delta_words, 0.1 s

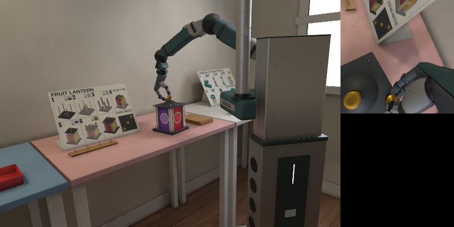R -29 262 1459, 55 80 -24, -73 60 32, 15, tips 15 32 124, 21 60 126, 4 64 126. Base. Camera 437, -1 24 97, 100 4 0

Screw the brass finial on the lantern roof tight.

R right 3 away 3 cw 27 close 15t501505498i500494498m500495498 B500500500
